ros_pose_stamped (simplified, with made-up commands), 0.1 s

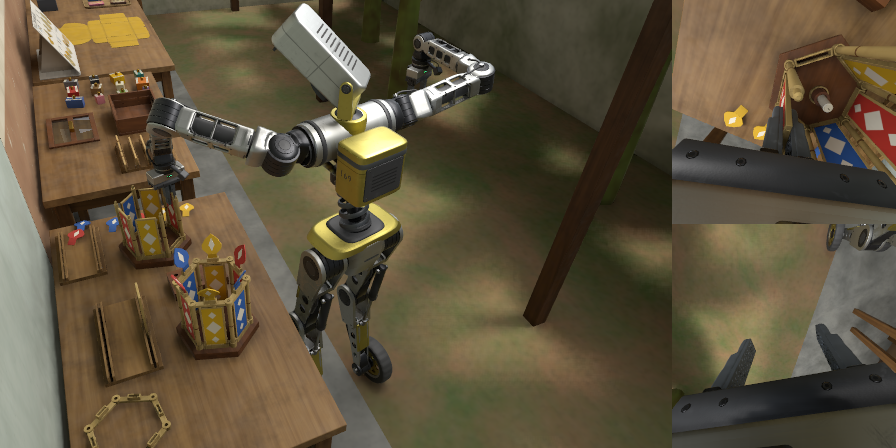R 283 -542 363, 0 0 -100, -24 97 0, 77. L 449 393 168, 0 0 -100, -8 100 0, 5. Base. Camera -952 873 1233, 59 -51 -63, -62 -78 5
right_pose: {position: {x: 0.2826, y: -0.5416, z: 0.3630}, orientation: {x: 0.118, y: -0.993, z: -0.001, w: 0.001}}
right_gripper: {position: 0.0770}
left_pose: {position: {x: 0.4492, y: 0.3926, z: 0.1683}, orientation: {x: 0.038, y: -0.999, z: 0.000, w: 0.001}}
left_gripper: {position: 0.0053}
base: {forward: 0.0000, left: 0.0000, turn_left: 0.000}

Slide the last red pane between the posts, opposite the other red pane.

left_pose: {position: {x: 0.4476, y: 0.3928, z: 0.1703}, orientation: {x: 0.034, y: -0.999, z: 0.001, w: -0.005}}
left_gripper: {position: 0.0000}
